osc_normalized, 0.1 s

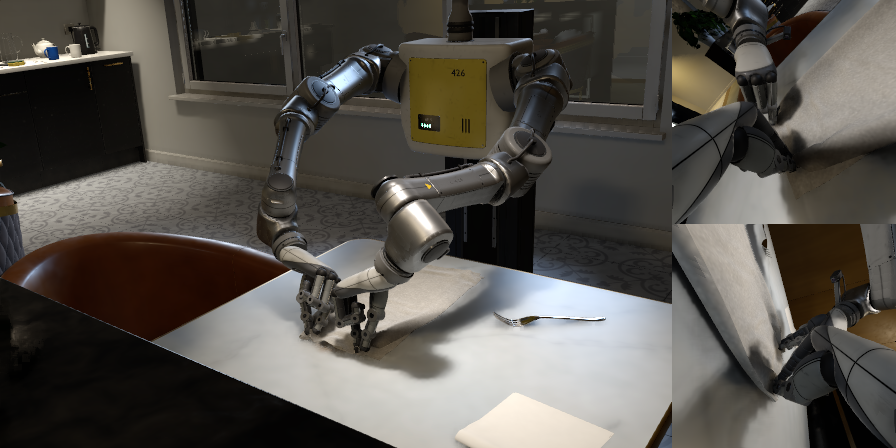R 827 139 21, 60 27 -75, -13 96 24, 0, tips 17 43 134, 18 59 135, 7 49 68, -11 47 60. L 820 236 18, 16 -1 -99, -8 100 -2, 0, tips 17 -41 136, 18 -55 135, 7 -49 67, -11 -46 60. Camera 1631 878 588, -72 -61 -33, -62 78 -6

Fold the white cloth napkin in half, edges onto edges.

[0.000, 0.000, 0.000, 0.007, -0.003, -0.001, 1.00, 0.000, 0.000, 0.000, 0.000, 0.000, 0.000, 0.000, 0.000, 0.000, 0.000, 0.000, 0.000, 0.000, 0.000, 0.000, 0.000, 0.000, 0.000, 1.00, 0.000, 0.000, 0.000, 0.000, 0.000, 0.000, 0.000, 0.000, 0.000, 0.000, 0.000, 0.000]
